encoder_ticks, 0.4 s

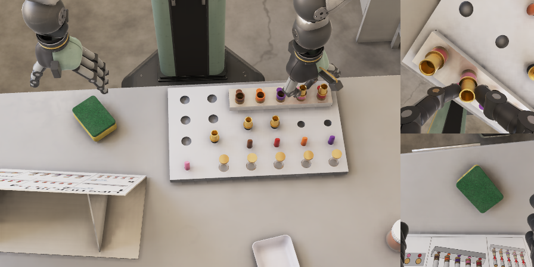R joints -34 142 36 124 -57 27 73, 450 -250 1076, 0 0 -100, 0 100 0, 126, tips 0 -75 145, 23 74 147, 0 74 147, -23 74 147. L joints 118 49 -124 125 -73 8 -73, 426 263 975, -3 5 -100, 59 -81 -6, 13, tips 0 16 145, 23 -84 142, 0 -14 146, -23 -87 141. Torso joints 764. Base. Camera 1197 31 2255, -46 0 -89, 3 100 -2
1665,3663,2456,3456,1404,2360,2880,126,0,-75,145,23,74,147,0,74,147,-23,74,147,3385,2605,638,3465,1219,2145,1219,13,0,16,145,23,-84,142,0,-14,146,-23,-87,141,764,0,0,2048

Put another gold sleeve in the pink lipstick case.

1665,3662,2456,3456,1403,2360,2880,126,0,-75,145,23,74,147,0,74,147,-23,74,147,3394,2607,643,3469,1211,2155,1217,15,0,18,145,23,-84,142,0,-15,146,-23,-87,141,764,0,0,2048
